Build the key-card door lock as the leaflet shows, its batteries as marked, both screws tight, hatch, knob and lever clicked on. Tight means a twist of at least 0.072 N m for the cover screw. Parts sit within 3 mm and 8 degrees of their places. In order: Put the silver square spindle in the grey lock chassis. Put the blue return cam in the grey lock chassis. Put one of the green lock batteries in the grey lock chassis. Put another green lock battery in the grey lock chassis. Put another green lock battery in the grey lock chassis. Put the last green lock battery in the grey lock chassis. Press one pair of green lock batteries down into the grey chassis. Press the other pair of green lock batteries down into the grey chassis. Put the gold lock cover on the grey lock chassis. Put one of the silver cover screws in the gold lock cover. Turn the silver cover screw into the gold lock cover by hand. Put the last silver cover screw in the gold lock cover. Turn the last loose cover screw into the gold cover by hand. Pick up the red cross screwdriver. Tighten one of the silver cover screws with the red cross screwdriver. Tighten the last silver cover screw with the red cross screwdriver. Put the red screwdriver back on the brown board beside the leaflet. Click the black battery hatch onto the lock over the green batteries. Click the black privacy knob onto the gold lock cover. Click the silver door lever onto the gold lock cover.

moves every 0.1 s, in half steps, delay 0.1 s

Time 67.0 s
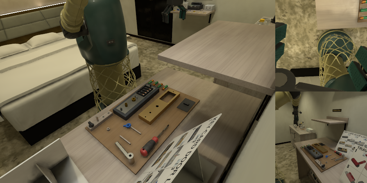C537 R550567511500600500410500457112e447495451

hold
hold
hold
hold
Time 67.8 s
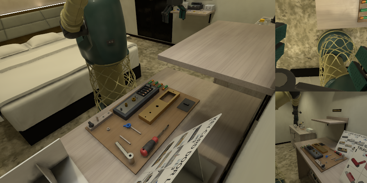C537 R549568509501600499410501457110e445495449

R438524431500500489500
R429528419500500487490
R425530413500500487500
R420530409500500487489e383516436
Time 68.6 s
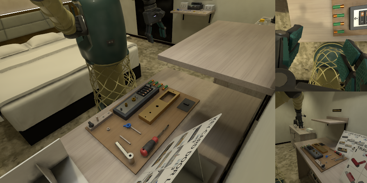C537 R516581471521598499412519457071e397504423

R420534405498500487500
R418532404499500485490
R420532403499500485500
R422532404498500487490
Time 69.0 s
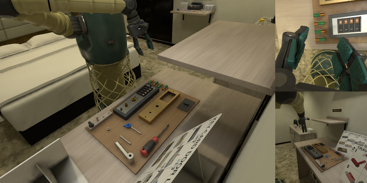C537 R498589450533594498415529456053e366516416

R421534406498502487500
R420532405498502487490
R418534404498500487500
R420532405498500487491
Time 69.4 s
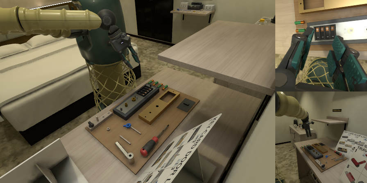C537 R480596429543590497418537457035e337530417

R428530412498500487500
R435528421498500489495e408558526
R441524434497500490500e425552526
R453520447499502491500
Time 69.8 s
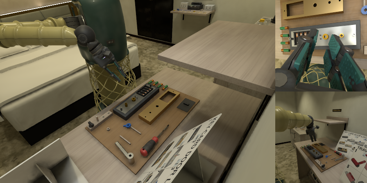C537 R465602411551586497422545456022e316543423

R475510470
R493502491
hold
hold
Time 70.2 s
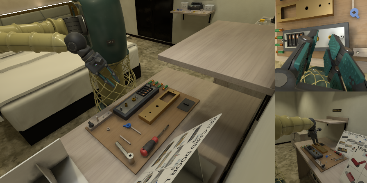C537 R461604408553585496423546457022e312545425

hold
hold
hold
R504498501
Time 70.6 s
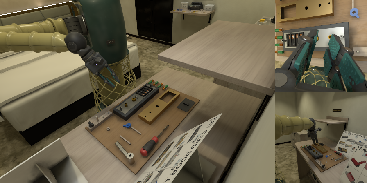C537 R461604408553585496423546457022e312545425

hold
hold
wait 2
R503500499
R504498495498500499500
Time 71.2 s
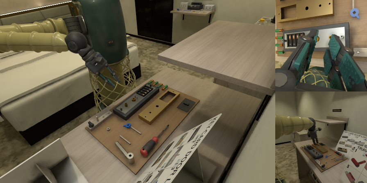C537 R462604408553585496423546457022e313545424

R506498489497502497500
R510496484496506494500
R513494481494508494500
R515492476492508493500
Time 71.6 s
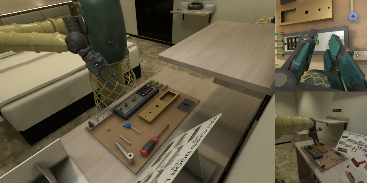C537 R463603405555583493423547458022e313545424

R519490471491508490500
R520486467490510488500e504490499
R524484464488512485500e504486499
R526480463487512483500e507490498
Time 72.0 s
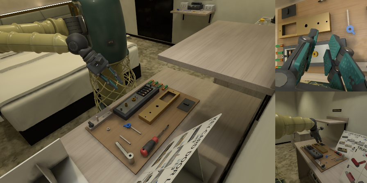C537 R467601398560578483424550459022e314543424

R529476462485510482500e507490498
R531474462486508480500e507490498
R532470465487506478500e510492497
R533464467485504476500e507490498
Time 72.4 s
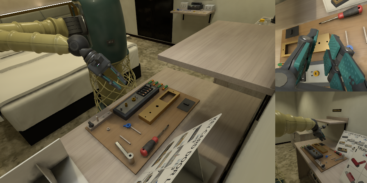C537 R474596389569566471429557459022e317541423

R534462472485504476500e507488498
R534462476485500476500e510490497
R536462483488496474500e510488497
R535462491490492475500e511488498
